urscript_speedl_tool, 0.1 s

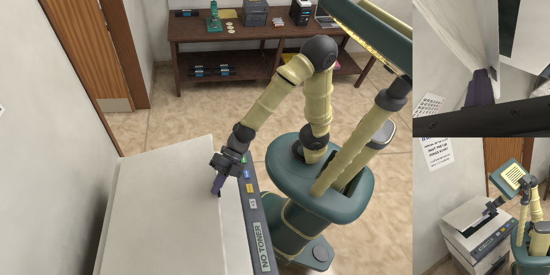R 25 730 359, -44 62 -64, 79 61 6, 0. Camera 1867, -1 78 63, 100 1 0

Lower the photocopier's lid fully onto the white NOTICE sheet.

speedl(in_tool([0.101, 0.180, 0.139, -0.38, 0.10, 0.22]), a=5)
rq_move(255)
